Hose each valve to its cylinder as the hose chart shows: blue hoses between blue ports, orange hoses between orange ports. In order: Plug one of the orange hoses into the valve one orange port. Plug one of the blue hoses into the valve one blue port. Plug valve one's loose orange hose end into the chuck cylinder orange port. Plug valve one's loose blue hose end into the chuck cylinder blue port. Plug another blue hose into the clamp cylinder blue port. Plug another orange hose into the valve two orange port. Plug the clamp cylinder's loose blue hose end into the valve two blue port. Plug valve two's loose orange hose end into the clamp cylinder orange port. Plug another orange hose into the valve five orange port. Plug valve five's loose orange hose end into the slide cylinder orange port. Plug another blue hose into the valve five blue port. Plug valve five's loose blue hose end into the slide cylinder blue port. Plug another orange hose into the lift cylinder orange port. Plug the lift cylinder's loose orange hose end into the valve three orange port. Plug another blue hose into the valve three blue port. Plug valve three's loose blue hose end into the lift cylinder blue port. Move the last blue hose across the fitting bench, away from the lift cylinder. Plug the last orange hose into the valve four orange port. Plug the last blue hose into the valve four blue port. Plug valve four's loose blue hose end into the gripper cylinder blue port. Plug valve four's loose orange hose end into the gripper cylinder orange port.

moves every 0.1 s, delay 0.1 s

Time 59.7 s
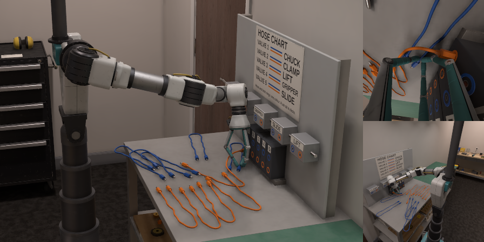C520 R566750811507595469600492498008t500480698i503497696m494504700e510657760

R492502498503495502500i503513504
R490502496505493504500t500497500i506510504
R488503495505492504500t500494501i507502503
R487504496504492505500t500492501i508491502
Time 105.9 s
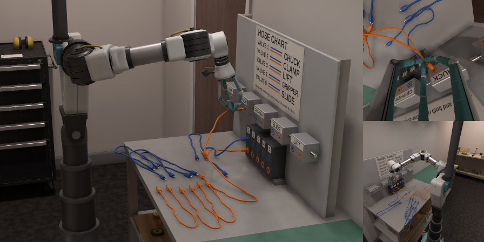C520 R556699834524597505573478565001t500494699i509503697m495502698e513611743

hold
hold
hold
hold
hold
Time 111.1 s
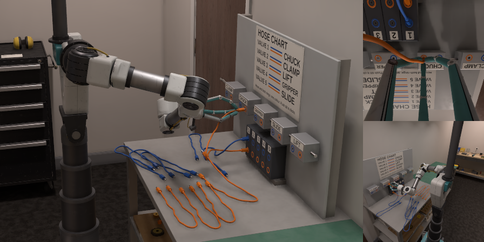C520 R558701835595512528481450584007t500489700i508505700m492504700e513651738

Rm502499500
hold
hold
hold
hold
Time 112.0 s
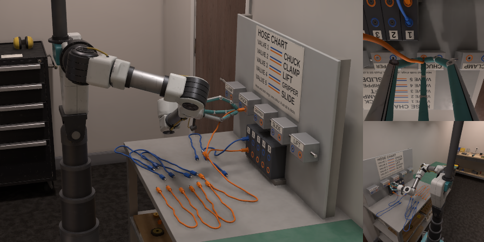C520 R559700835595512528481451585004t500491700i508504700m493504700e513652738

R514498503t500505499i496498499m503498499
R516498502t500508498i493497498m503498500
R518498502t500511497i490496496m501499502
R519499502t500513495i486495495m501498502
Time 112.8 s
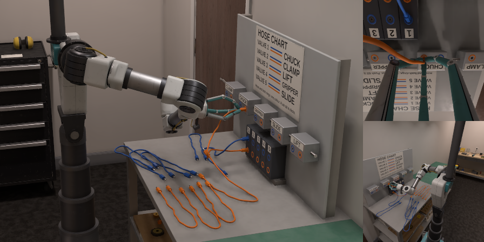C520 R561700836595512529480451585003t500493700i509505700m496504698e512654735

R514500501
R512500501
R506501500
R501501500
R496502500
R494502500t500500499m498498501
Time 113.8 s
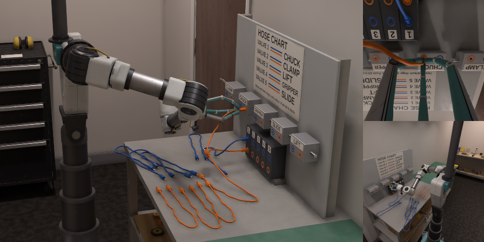C520 R560700836595512528481451585004t500491700i505505700m491503701e512655736

Rt500507499
Rt500509499i507504499m504497499
Rt500510498i507503499m508496498
Rt500510497i507501499m511495497
Rt500509496i510505500m513492495
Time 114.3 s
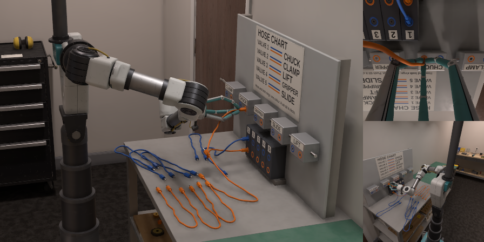C520 R560701835595512528481451585006t500494700i509508699m491506701e512655736

Rt500507496i510506501m514490494
Rt500504496
hold
hold
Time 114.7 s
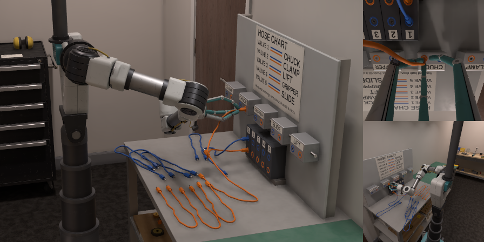C520 R560700835595512528481451585013t500494699i520514700m494505700e512655736

Rt500499502m500497499
Rm499496498
Rt500502503m499496498
Rm501497498
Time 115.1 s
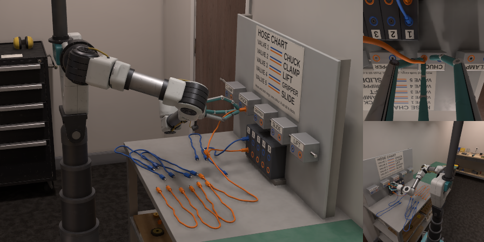C520 R560700836595512528481451585014t500493700i521514700m494502699e512655736

Rt500503500m502500500
Rt500503497m502501501
R498498501t500498498m501502501
R498497500500501500500t500496498m502503501
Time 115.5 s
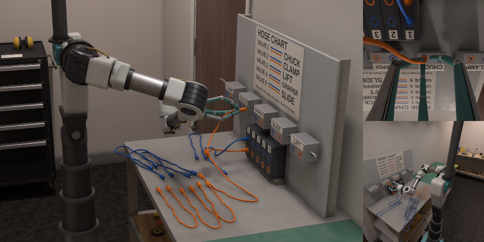C520 R560701835595512528481451585012t500494701i521514700m494502699e512655736

R496492498t500498498m502504501e501495497
R494487496t500501499i499500500e502491495
R490481492500502502500t500503500i501500500m500499500
R486479488499504506500t500502501i501499500
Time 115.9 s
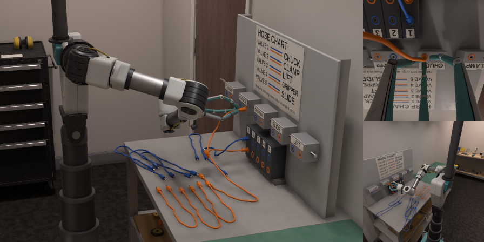C520 R559699835595512528482451585014t500491698i520515700m496505700e512654735

R485480481498508512500i502499500
R485485473496511518500
R488493465492510524500e499483475
R490499460488507527500i501500499e499473466
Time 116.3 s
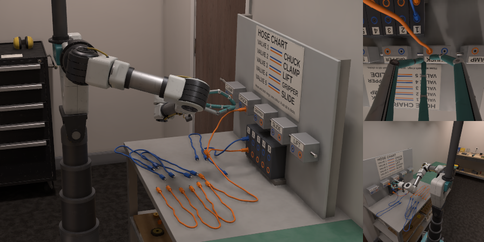C520 R555693828595524520494451587013t500493700i522513700m495504700e512651731

R493503458485502529500e496469457
R496508457484497530500e492467453
R499512459484494530500e489470452
R502515460486494530500
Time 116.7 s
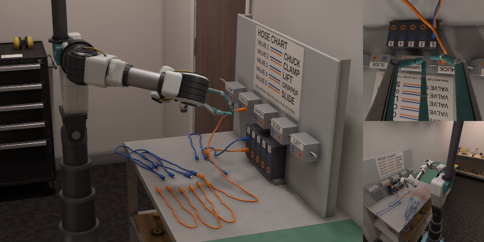C520 R552697813582556510512466593014t500493700i523513699m495504700e511641719

R505518462489497529500
R507520463493502527500
R509524465497510524500
R510525467501520521500
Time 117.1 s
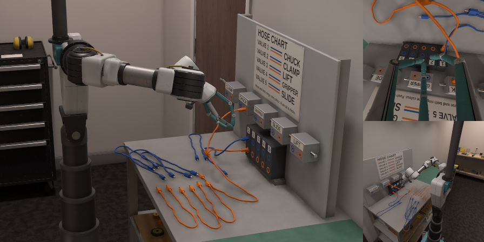C520 R552705799558581503516485598014t500493700i523513699m495504700e507634706

R509526472504529517500e499503498
R507524479505535512500
R504521487506538508500
R502518493506539505500
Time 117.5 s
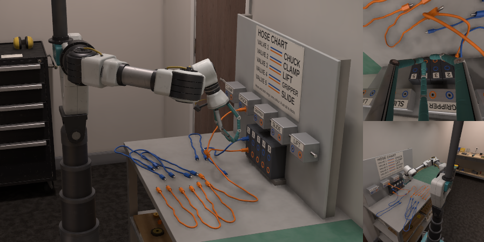C520 R554715787538592493546488588014t500493700i523513699m495504700e506634704

R500517497506540503500
R499515500506540501500
R497515502505541499500e504512514
R497513504505541498500e504511515
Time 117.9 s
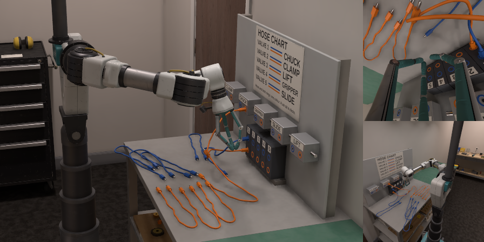C520 R554721785528595484582485556014t500493700i523513699m495504700e508639709

R496513504505541498500e504511516
R496513505505540498500
R496514504504540498500
R496514505504540498500
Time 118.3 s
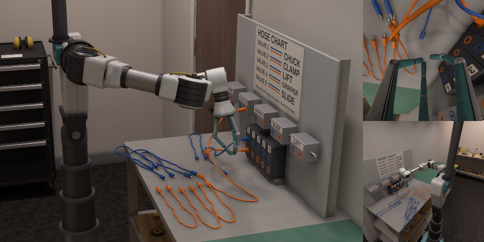C520 R553727786520595478598482510014t500493700i523513699m495504700e510643715

R496514504504540498500
R496515505505540497500e500512508
R495516504505540497500
R495518504506541498500
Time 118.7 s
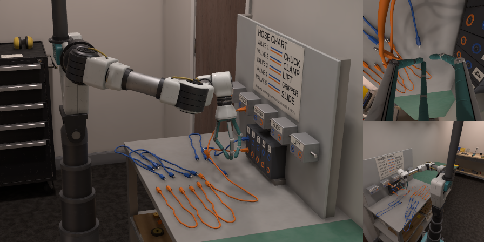C520 R551732787511596476591480463014t500493700i523513699m495504700e510649720

R495517504506536499500
R496514503506527499500
R496509502504516499500
hold
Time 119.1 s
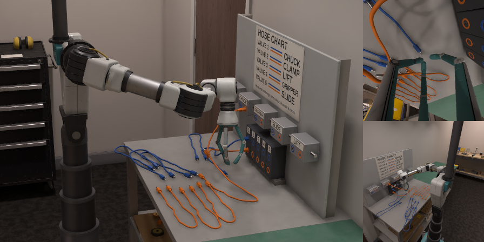C520 R550738788503598479566483427014t500493700i523513699m495504700e509653721

R498501501501503500500
hold
hold
hold
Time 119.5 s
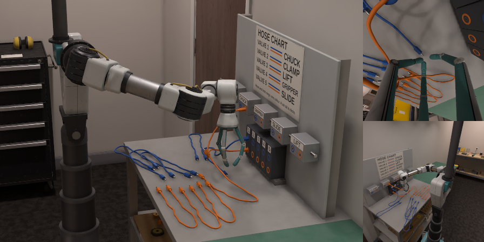C520 R549740789502598481561484422014t500493700i523513699m495504700e509655720

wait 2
R495502505500500499500
R492507510
R487515518
R486519523
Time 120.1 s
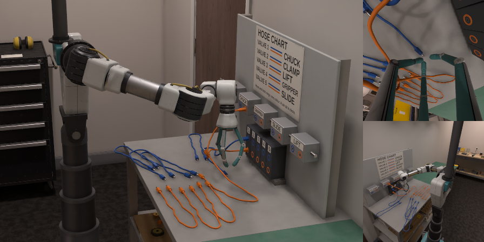C520 R548741790502598481560484422014t500493700i523513699m495504700e509655721

R485522524
R486522521
R490518514500500499500e499508510
R494513508
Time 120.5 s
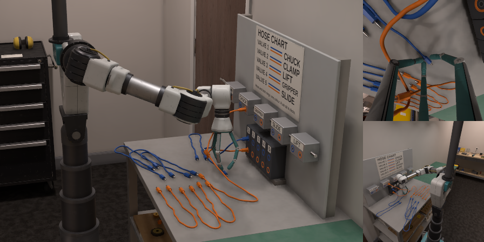C520 R544748797502598481560484422014t500493700i523513699m495504700e509660727

R498507503
hold
Rt500499501
Rt500498501
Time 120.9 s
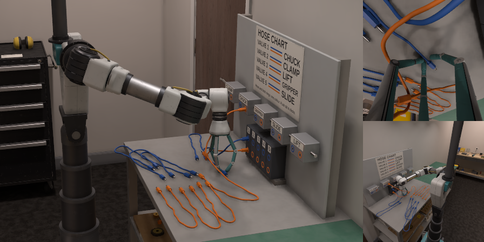C520 R543751799503598481560483422013t500495699i523513699m495504700e509661729

Rt500496502m500499499
Rt500499501i492495501m505496496
Rt500504499i485491495
Rt500507498i485491495
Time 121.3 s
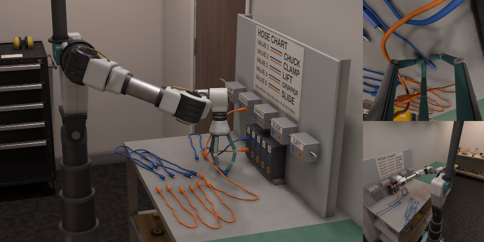C520 R543751799503598481560483422011t500495699i521513700m495504699e509661729

Rt500510496i485491494
Rt500511496i486491495
Rt500513495
Rt500514495
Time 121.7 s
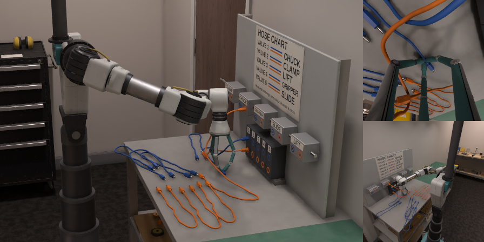C520 R543752799503598481560483422003t500497698i511508697m495505698e509661729

Rt500509497
Rt500503499
hold
Rt500504498
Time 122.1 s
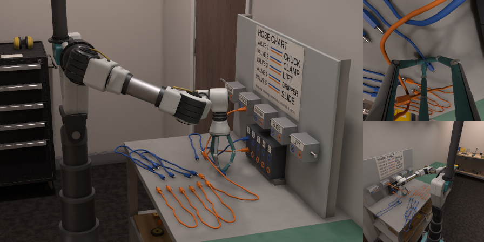C520 R543752799503598481560483422003t500497698i511508697m495505698e509661729

Ri487491495
Rt500507497
Rt500509497
Rt500510496
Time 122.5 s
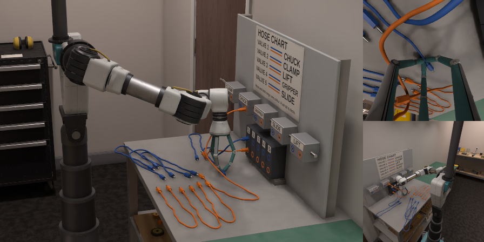C520 R543752799503598481560483422003t500497698i511507697m495504698e509661729

R498500500t500511496
Rt500509497
R501499498t500507498
R504498495t500503499
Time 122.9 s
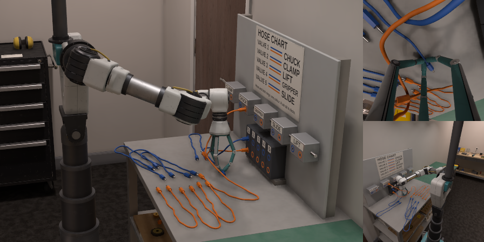C520 R543752799503598481560483422003t500497698i511508697m495505698e509661729

R509495488500499500500t500504499
R513492481500498500500t500503499i486491494
R516489472500496500500t500503499
R517486465500495500500
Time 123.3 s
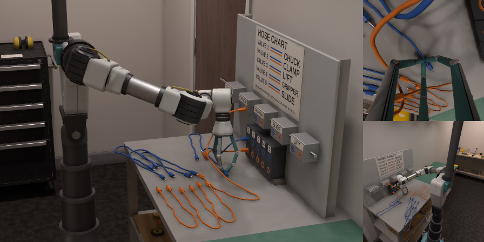C520 R547750795503598481561483423003t500496699i511507697m495503698e509660726

R518481459500491500500
R519477456500487500500e495480464
R520471454500482500500
R519466457499480500500
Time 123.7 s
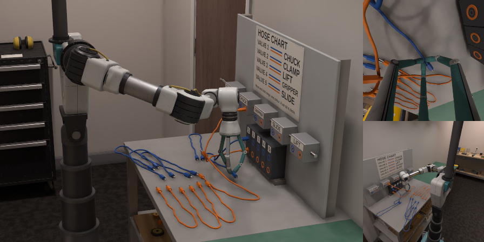C520 R553744781505598482570484431003t500495699i511506697m495503698e507656715

R515458467499478500500
R510450481499477500500
R505441499500477500500
R499436514500477500500e503472497
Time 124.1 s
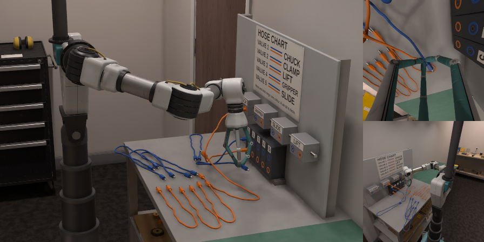C520 R559730770510598484586483451003t500495699i511506697m495503698e505648704

R495435527500477500500e506471505
R491437536499477500500e509473514
R488442545499477500500e511476522
R485447552500476500500i486492494e512478527
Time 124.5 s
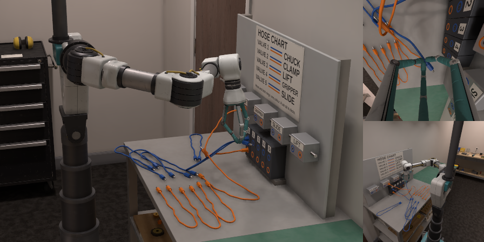C520 R558708779514598487596483477003t500495699i511506697m495503698e506638705

R483455557500476501500e513481534
R482460560500477501500
R481468563500477501500
R481475566500477500500e511487545
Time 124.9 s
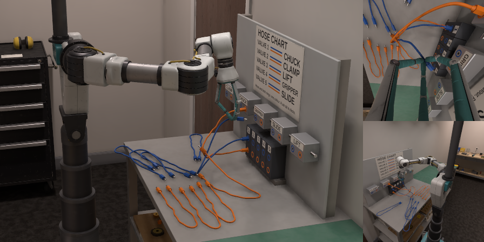C520 R553693798517598491599484505003t500494699i511506697m495503698e511631716

R480484567500477500500e509490546
R481491566500477500500e507494546
R482502563501476500500e504501543
R483512560501476500500
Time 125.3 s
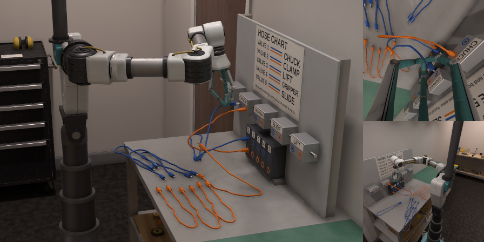C520 R547688821518598496593484532003t500494699i511506697m495503698e514627733

R487519554501476500500
R492522548501477499500
R502520537501478499500i486492494
R510517526501479499500
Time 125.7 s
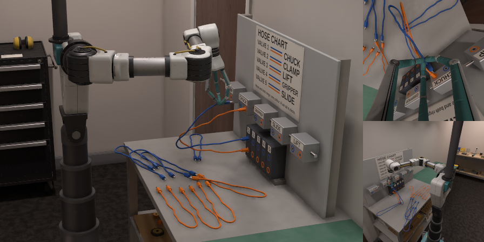C520 R544694840519598502581484557003t500494699i510506697m495502698e515630747

R514511515501483500500
R513507508501487500500
hold
R502500502500497499500
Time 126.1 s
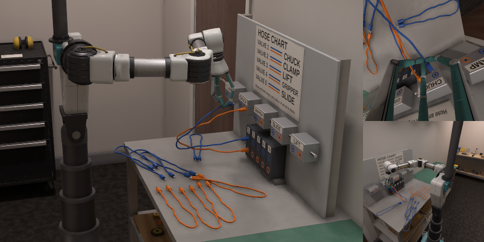C520 R548699846518598506568484571003t500494699i510506697m495502698e515633752

R499499501
hold
hold
hold
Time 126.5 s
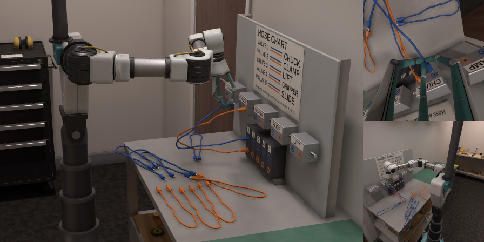C520 R549699846518598506567483572003t500494699i510506697m495502698e515633752

hold
hold
hold
hold
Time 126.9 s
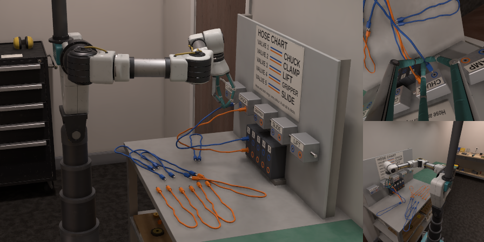C520 R549699846518598506567483572003t500494699i510506697m495502698e515633752

R503499502499500502500
R508500503498500505500
R512499505497500507500
R511499505497500507500
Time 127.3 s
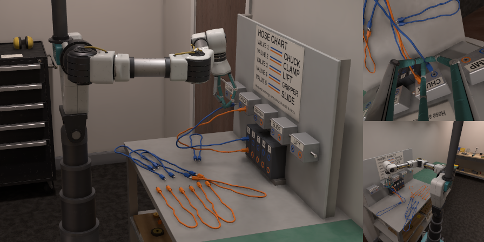C520 R550699846515599505568486572003t500494699i510506697m495502698e515633754

R507498504
hold
hold
hold
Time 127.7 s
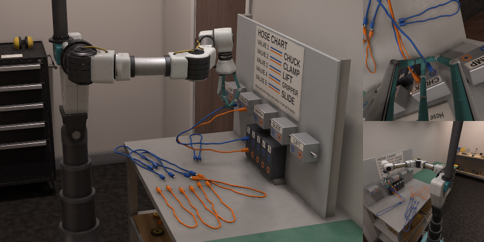C520 R553699847510599503568491573003t500494699i510506697m495502698e514632759

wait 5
R499499500
hold
R500500500
R500501500
R501502501
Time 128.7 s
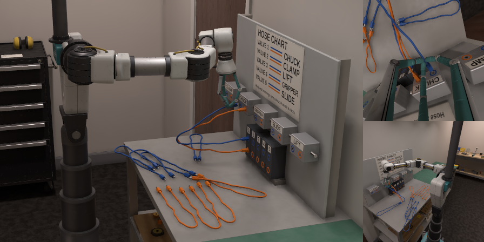C520 R553699847510599503568491573003t500494699i510506697m495502698e514632758

R501502501
R502500502
R503497503
R505496503i485493494
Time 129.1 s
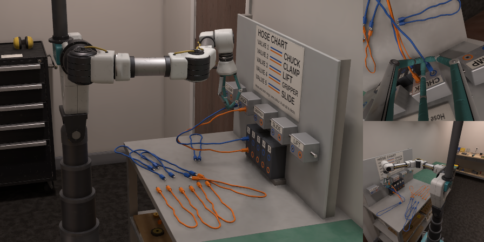C520 R554700847510599503568491573003t500493699i511505697m495502698e514633759

R506495504
R507496504i483496494
R508496504
hold
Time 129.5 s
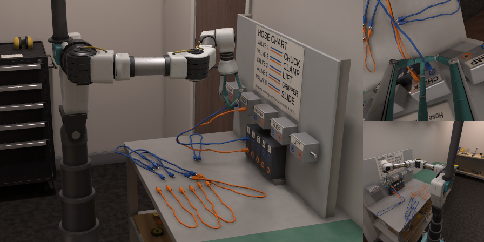C520 R555700848509600502568492573004t500491700i511502697m495499697e514633760

R506497502m507503498
Rm511506497
Ri484499494m513506495
Rt500506498m514502495
